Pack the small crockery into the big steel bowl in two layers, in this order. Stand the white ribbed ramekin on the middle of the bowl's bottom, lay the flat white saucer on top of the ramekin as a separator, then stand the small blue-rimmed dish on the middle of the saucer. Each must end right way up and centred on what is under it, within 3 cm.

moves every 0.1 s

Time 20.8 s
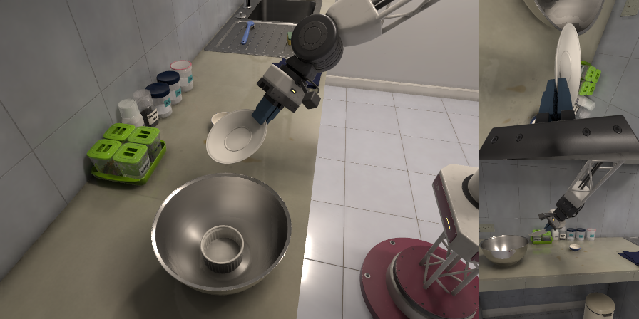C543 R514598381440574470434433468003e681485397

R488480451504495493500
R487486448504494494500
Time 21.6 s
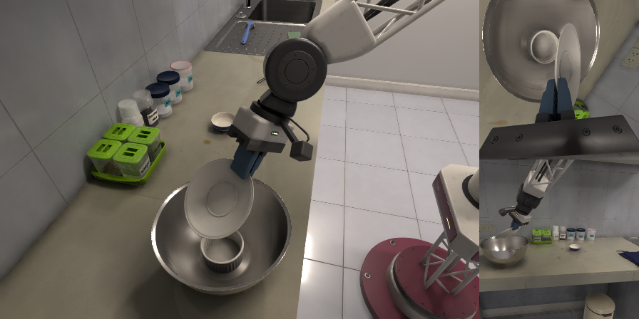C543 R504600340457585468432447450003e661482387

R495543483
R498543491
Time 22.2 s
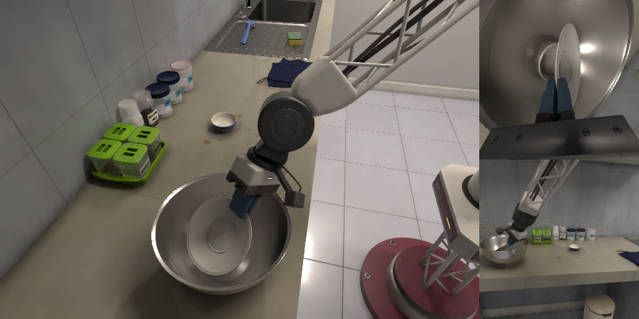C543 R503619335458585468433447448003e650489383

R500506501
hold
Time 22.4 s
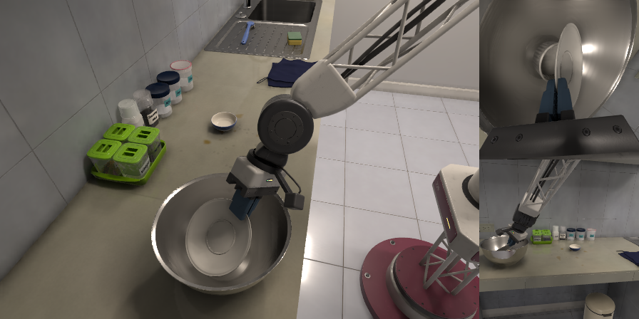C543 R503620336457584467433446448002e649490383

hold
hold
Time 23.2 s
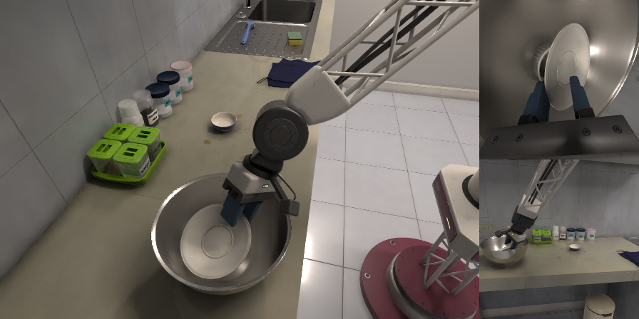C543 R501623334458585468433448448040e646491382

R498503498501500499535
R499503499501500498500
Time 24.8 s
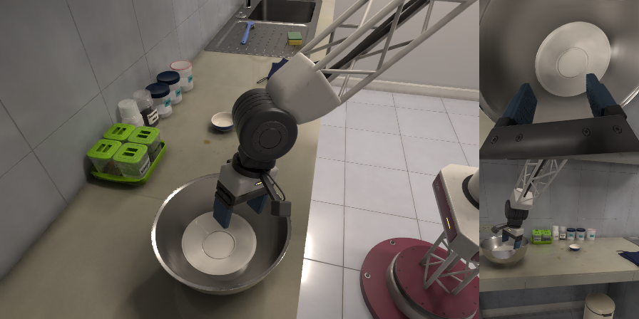C543 R502618335477596483424471442076e641489379

R498465499
R498473499
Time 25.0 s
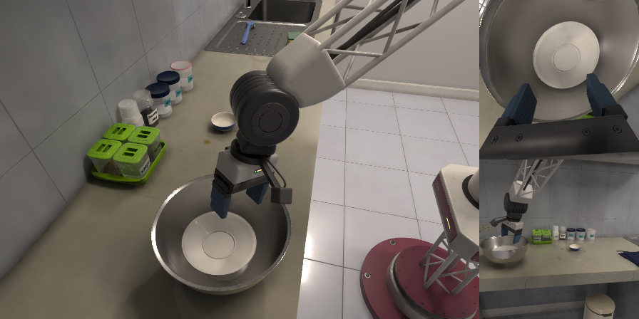C543 R502611335477596483424472442076e644487380

R499485499
hold
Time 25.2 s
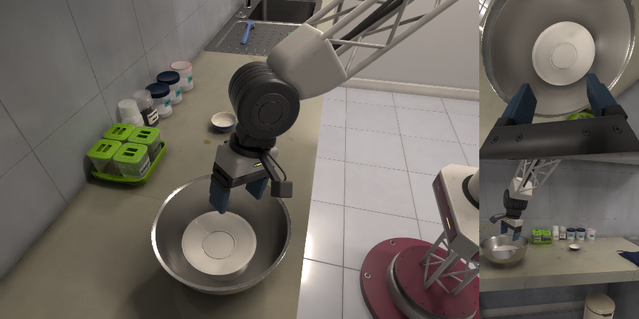C543 R502609335478596483424472442076e645486380

hold
hold
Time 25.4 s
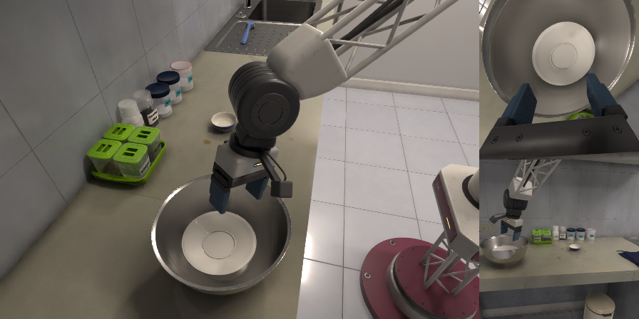C543 R502609335478596483424472442076e645486380

R499501510499505499500
R498501520498510499500
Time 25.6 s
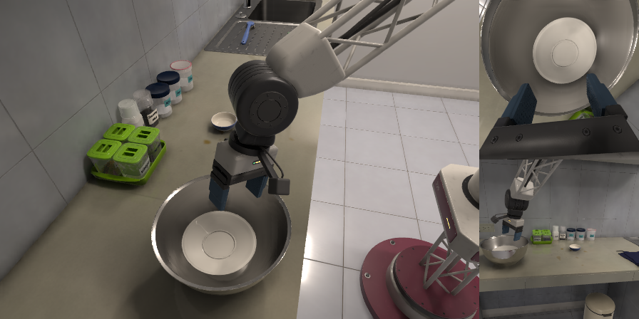C543 R501609338478596483421472446076e645486381

R497502528497515498500
R497502533497518498500
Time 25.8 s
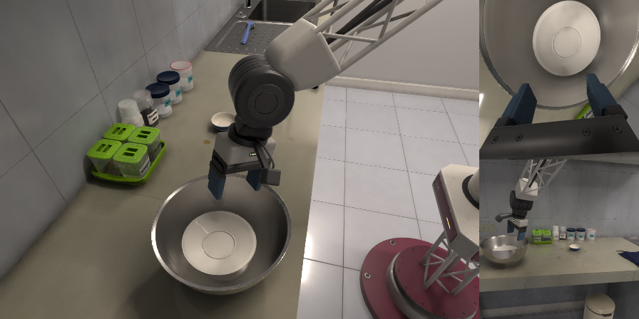C543 R501610344477596483415472456076e645485382

R497503536497519498500
R497502536496519498500
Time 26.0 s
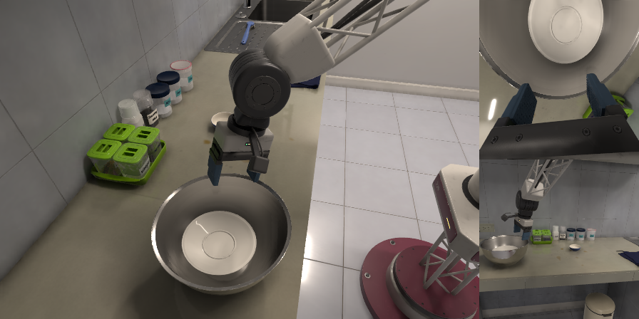C543 R500610352476596484409472469076e646485385

R497503536496519498500
R497503536497518498500
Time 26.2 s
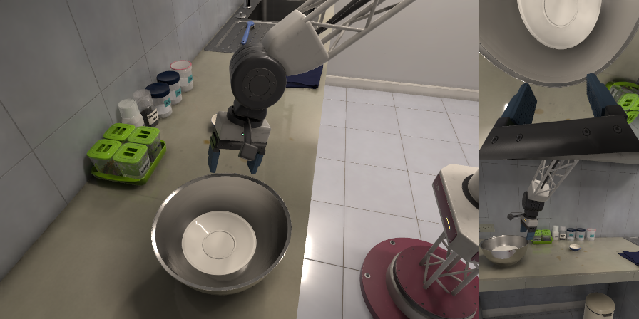C543 R499610359475596485405473483076e646485387

R497503535497518498500
R497502536496519498500
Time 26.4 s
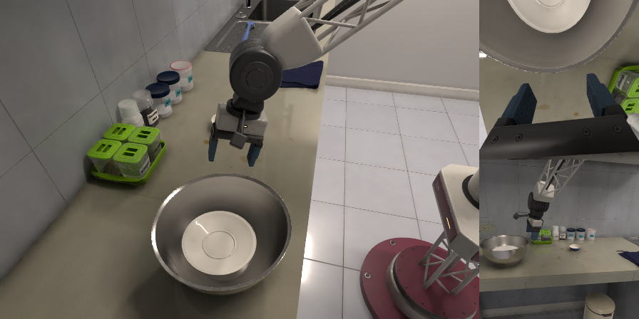C543 R499611367475596486403474497076e646485389

R497502536496519498500
R497503536497519499500
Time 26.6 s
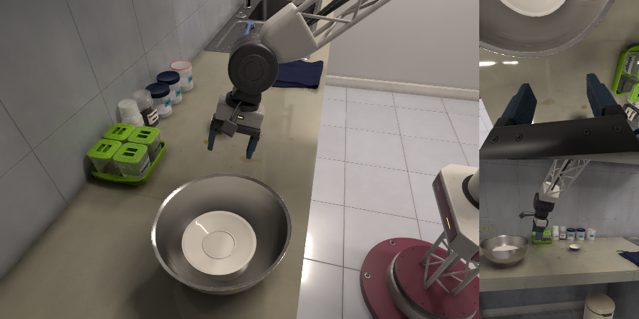C543 R498612375474596486404476512076e646484392

R497503535497519499500
R497503535496518498500
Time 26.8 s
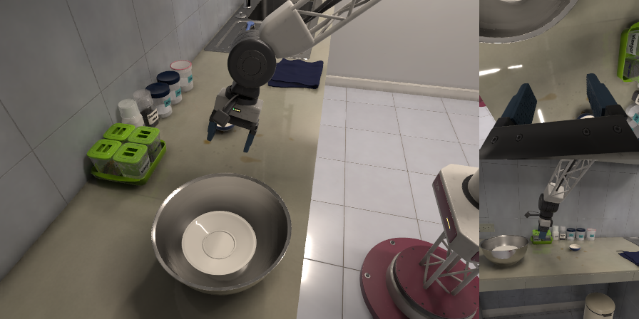C543 R497612382473595488406477526076e645484394

R497503536496518498500
R497503535496519499508
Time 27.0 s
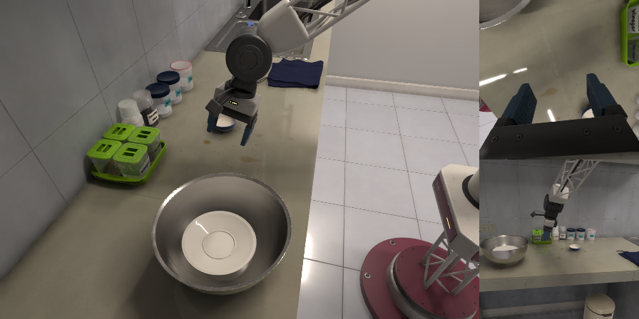C543 R497613390473596488410479539076e645485396

R497503536496519499500
R497503536496519499500
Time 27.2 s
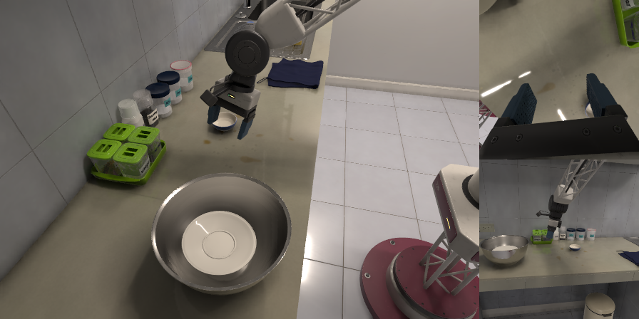C543 R496614398472595489417481552078e644485399

R497503536496519499500
R497503535497518499500
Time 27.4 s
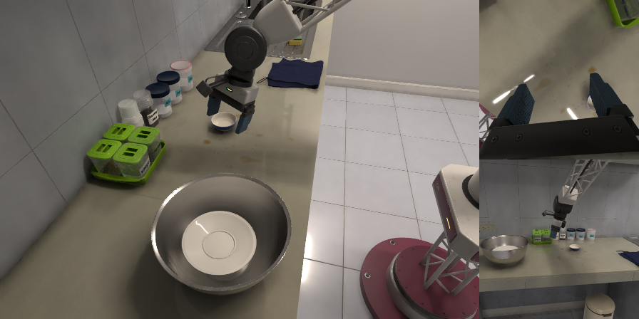C543 R495614405471595490425484564084e643485401

R497503535497518499500
R497503536496519499500
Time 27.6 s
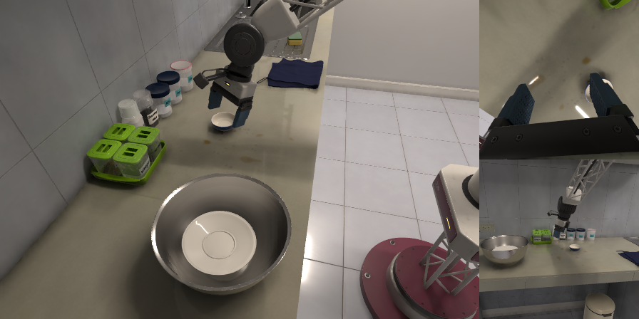C543 R495615413471595492434486574084e642485403

R497504536496519499500
R497504536496519499510
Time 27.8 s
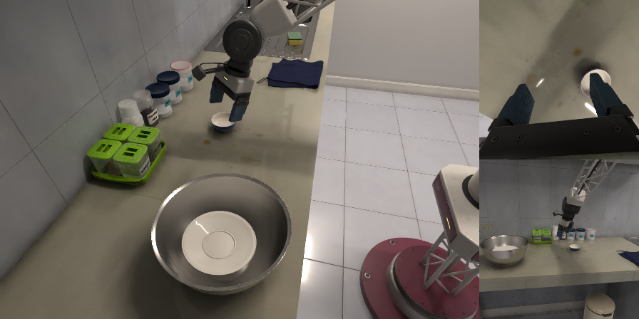C543 R494616421471595493445489583084e641486406

R497503536496518499500
R497503536496518499500
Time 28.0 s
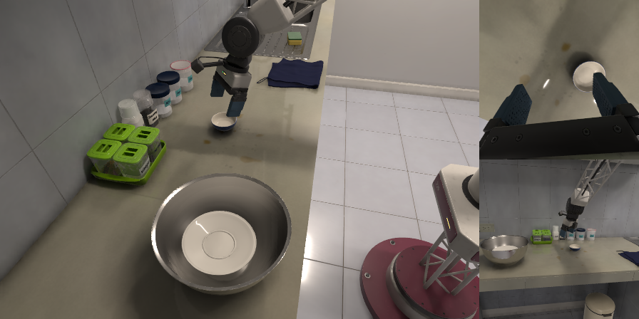C543 R493616429470595494457493590094e640487408

R497504536496519500500
R497507536496519500500
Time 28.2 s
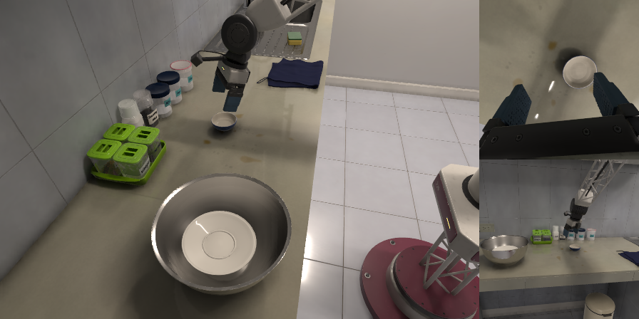C543 R492617436470595495470496595094e638487411

R496515533496517500500
R496524528496514500500
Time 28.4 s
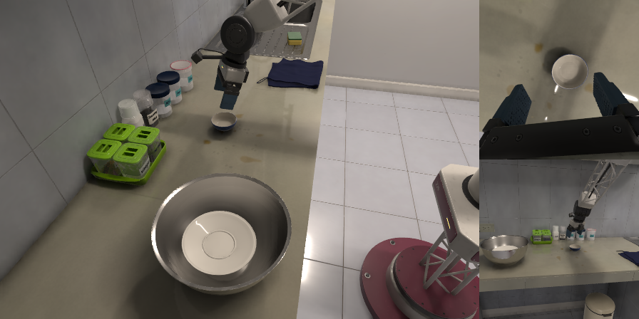C543 R491621443469595495482499598094e636489414

R497525518498509500500
R497521508
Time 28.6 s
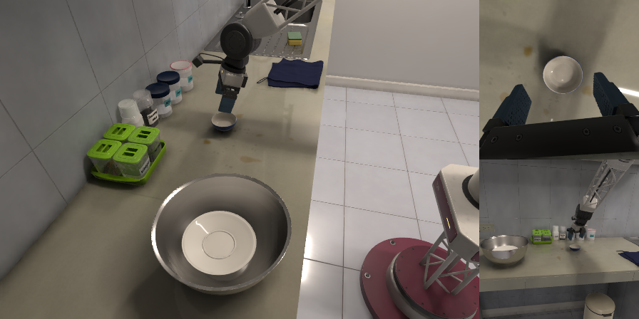C543 R491626446469595496487500599094e633491416

R498511501500501500500
R500504500
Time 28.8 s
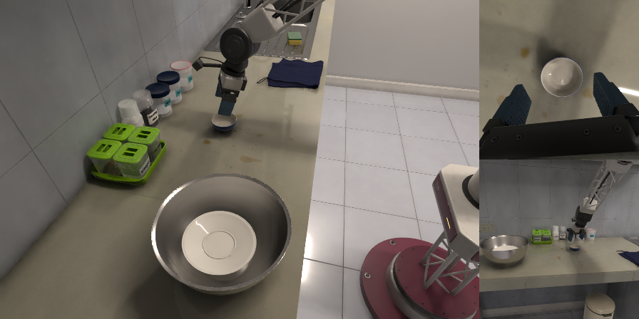C543 R491628446469595496488500599094e631492417

R500500500
hold
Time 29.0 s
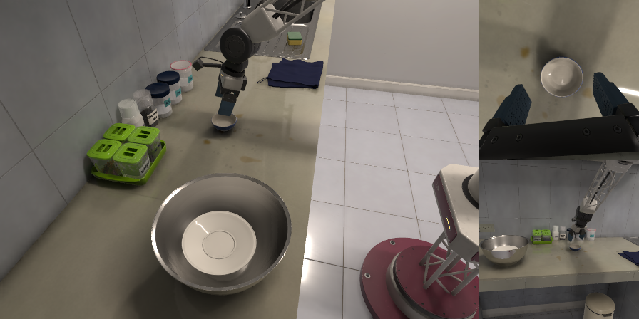C543 R491628446469595496488500599094e631492417

R500501500
R498506500
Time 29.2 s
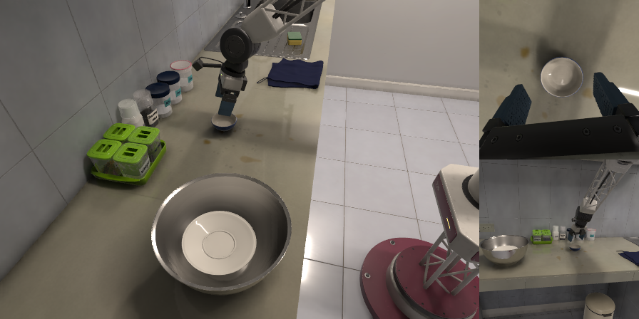C543 R491629446469595496488500599094e631492417

R497513500
R497521500
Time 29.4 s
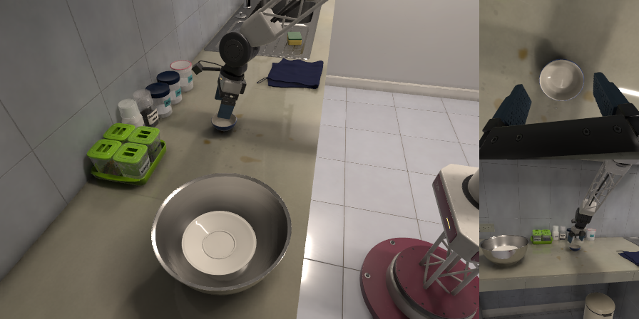C543 R490632446469595496487500599094e629493417

R497525500
R498524500
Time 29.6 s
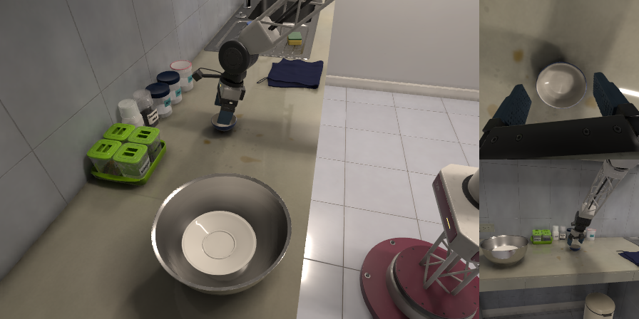C543 R489638446469595496487500599094e627496418

R499519500
R500515499
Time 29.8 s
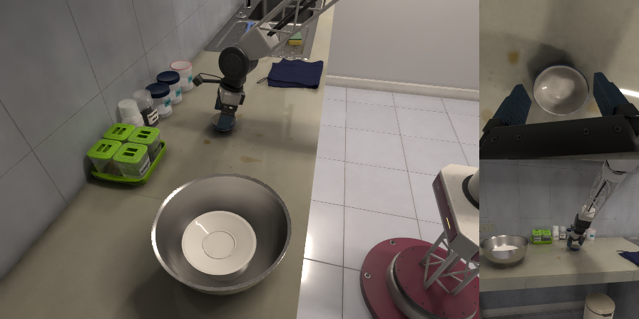C543 R489641446469595496487500599094e624497418

R500512499500500500460
R500507500500500500460
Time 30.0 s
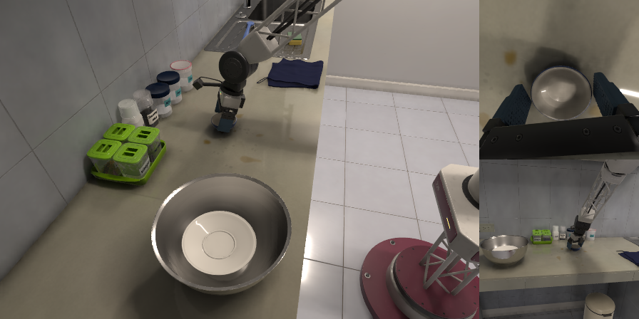C543 R489644446469595496487500599093e623498418

R500503500500500500460
R500501500500500500460
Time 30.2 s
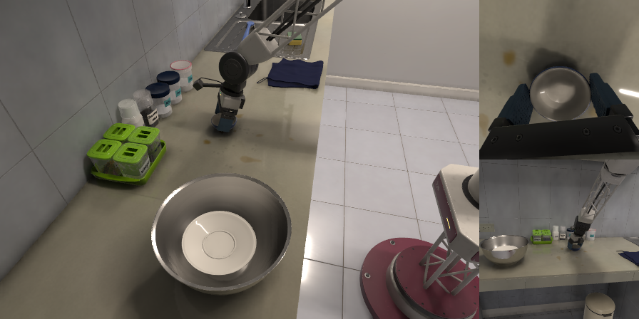C543 R489644446469595496487500599083e623499419

R500501500500500500490
R500501500500500500490
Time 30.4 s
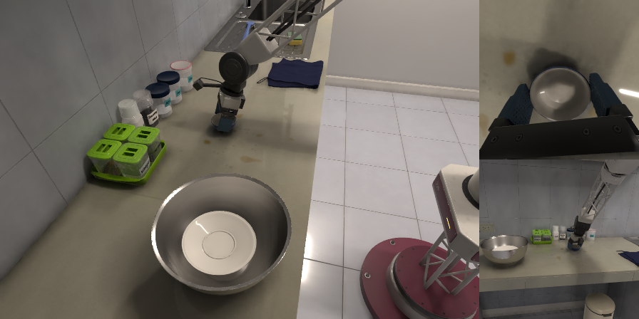C543 R489644446469595496487500599083e623499419

R500501500500500500490
hold
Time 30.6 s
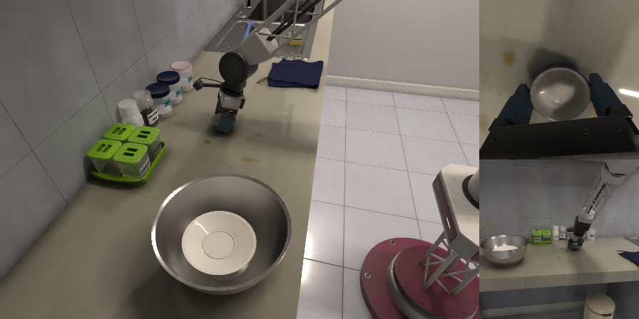C543 R489644446469595496487500599083e623499419

hold
hold
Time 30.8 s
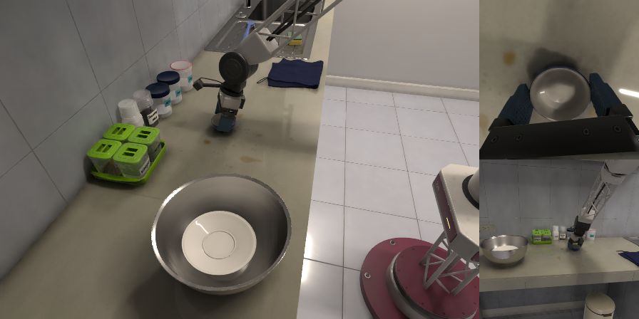C543 R489644446469595496487500599083e623499419

hold
R500492500
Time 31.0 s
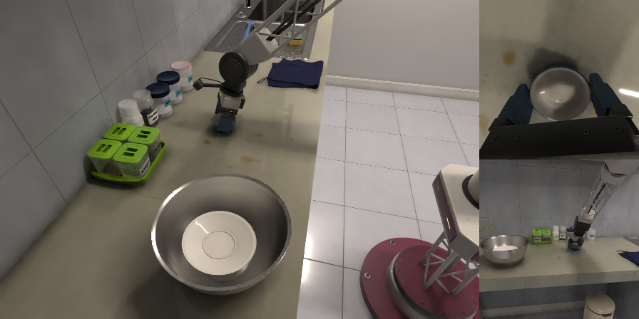C543 R489644446469595496487500599083e623499419

R500481499
R500466494
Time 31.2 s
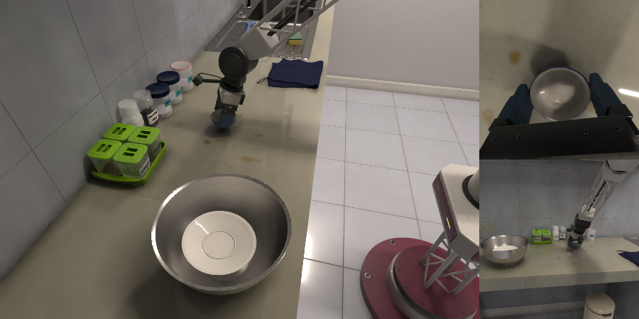C543 R489639446469595496487500599083e625497418

R500459489500499500500
R500462486500498500500
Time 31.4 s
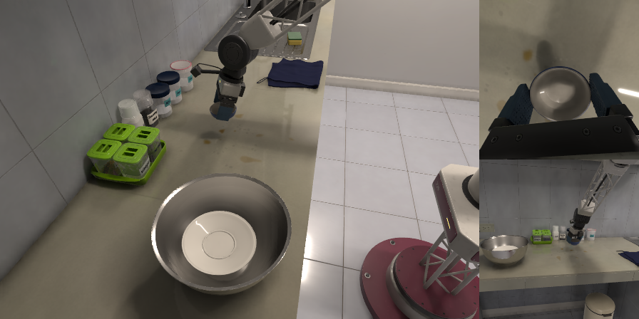C543 R489630443469595496486500599083e629494416

R500472486500498500500
R501486491
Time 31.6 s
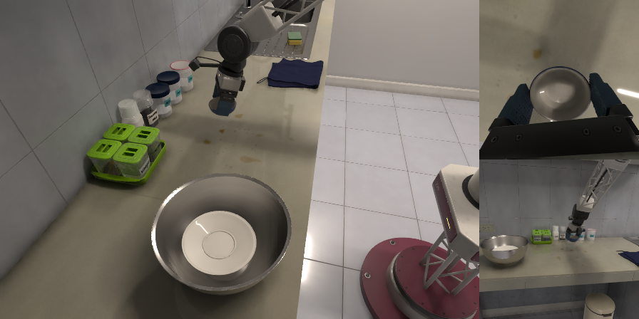C543 R489625440469595495485500599083e632491414

hold
R500499500
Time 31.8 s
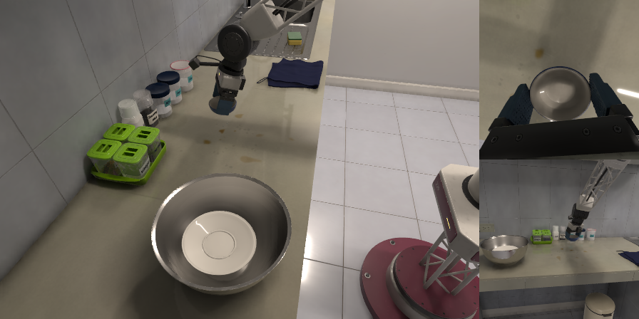C543 R489624440469595495485500599083e632491414

hold
hold
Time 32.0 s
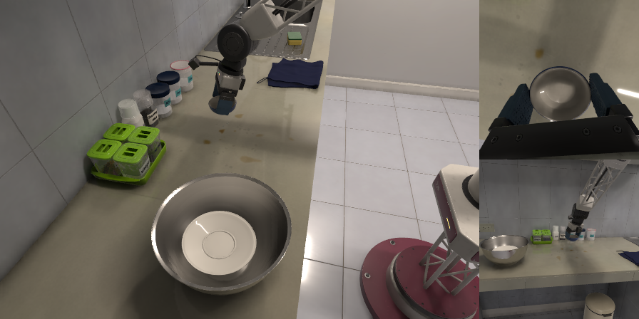C543 R489624440469595495485500599083e632491414

R500500500
R500499495500499500500
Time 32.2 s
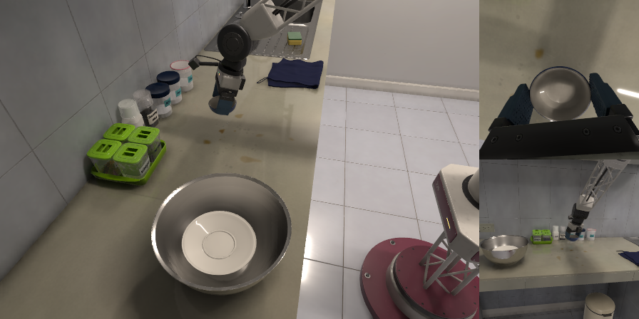C543 R489624440469595495485500599083e632491414

R500497487500498500500
R500493476500497500500
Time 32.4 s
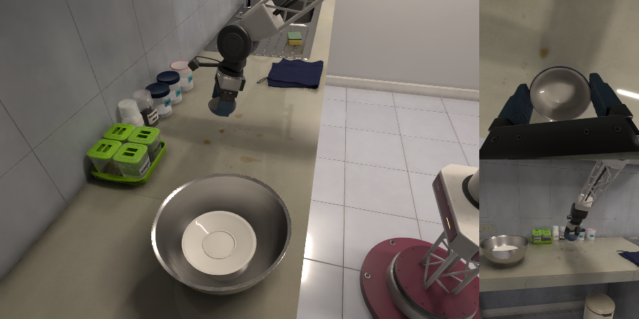C543 R489623436469595495483500599083e633490413

R500490464500495500500
R501488455500494501500e511497483
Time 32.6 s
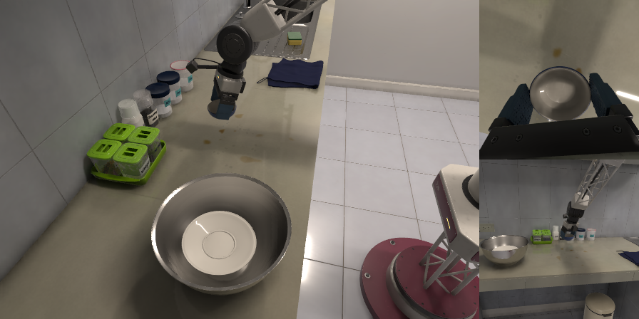C543 R489621428469595494479500598083e634489410

R501487449500494501500
R501486448500493500500
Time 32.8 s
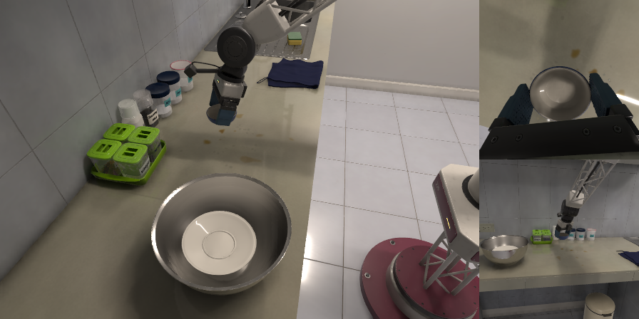C543 R490618417469595492475499597083e637489406

R500486448499493500500
R501486448499493501500
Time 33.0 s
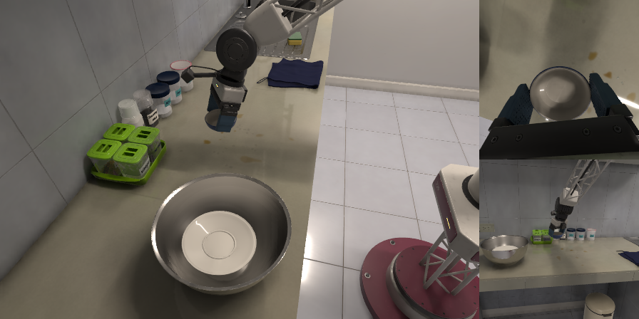C543 R490615406469595490470500595083e638487403

R501486448499493501500
R501487448500493501500
